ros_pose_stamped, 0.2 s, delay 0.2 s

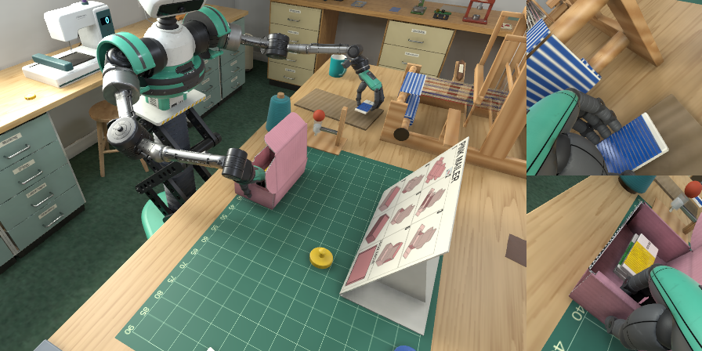R 557 -259 909, -1 0 -100, -11 99 0, 3, tips 15 50 122, 20 68 125, 4 68 125, -13 66 121, -28 88 110. L 677 436 939, 0 -6 -100, -99 12 -1, 45, tips 15 -15 124, 21 -76 125, 4 -76 125, -12 -75 121, -28 -72 109. Base. Camera 979 -888 1615, -39 66 -64, 85 53 3
right_pose: {position: {x: 0.5574, y: -0.2592, z: 0.9092}, orientation: {x: 0.056, y: -0.998, z: -0.001, w: 0.003}}
right_gripper: {position: 0.0031}
right_thumb: {thumb_x: 0.0146, thumb_y: 0.0500, thumb_z: 0.1223}
right_index: {index_x: 0.0200, index_y: 0.0685, index_z: 0.1249}
right_middle: {middle_x: 0.0035, middle_y: 0.0677, middle_z: 0.1248}
right_ring: {ring_x: -0.0129, ring_y: 0.0659, ring_z: 0.1212}
right_little: {little_x: -0.0279, little_y: 0.0883, little_z: 0.1095}
left_pose: {position: {x: 0.6768, y: 0.4358, z: 0.9392}, orientation: {x: 0.664, y: -0.747, z: 0.024, w: 0.019}}
left_gripper: {position: 0.0454}
left_thumb: {thumb_x: 0.0148, thumb_y: -0.0153, thumb_z: 0.1243}
left_index: {index_x: 0.0212, index_y: -0.0756, index_z: 0.1255}
left_middle: {middle_x: 0.0037, middle_y: -0.0759, middle_z: 0.1255}
left_ring: {ring_x: -0.0123, ring_y: -0.0750, ring_z: 0.1214}
left_little: {little_x: -0.0279, little_y: -0.0720, little_z: 0.1094}
base: {forward: 0.0000, left: 0.0000, turn_left: 0.000}

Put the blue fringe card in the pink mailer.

right_pose: {position: {x: 0.5573, y: -0.2594, z: 0.9093}, orientation: {x: 0.055, y: -0.998, z: -0.001, w: 0.003}}
right_gripper: {position: 0.0000}
right_thumb: {thumb_x: 0.0170, thumb_y: 0.0839, thumb_z: 0.0993}
right_index: {index_x: 0.0203, index_y: 0.0449, index_z: 0.1166}
right_middle: {middle_x: 0.0035, middle_y: 0.0604, middle_z: 0.1226}
right_ring: {ring_x: -0.0125, ring_y: 0.0599, ring_z: 0.1191}
right_little: {little_x: -0.0276, little_y: 0.0883, little_z: 0.1096}
left_pose: {position: {x: 0.6584, y: 0.4015, z: 1.0148}, orientation: {x: 0.676, y: -0.735, z: 0.048, w: -0.005}}
left_gripper: {position: 0.0308}
left_thumb: {thumb_x: 0.0148, thumb_y: -0.0305, thumb_z: 0.1222}
left_index: {index_x: 0.0210, index_y: -0.0671, index_z: 0.1243}
left_middle: {middle_x: 0.0038, middle_y: -0.0721, middle_z: 0.1248}
left_ring: {ring_x: -0.0122, ring_y: -0.0728, ring_z: 0.1209}
left_little: {little_x: -0.0280, little_y: -0.0718, little_z: 0.1094}
base: {forward: -0.0001, left: 0.0000, turn_left: 0.000}
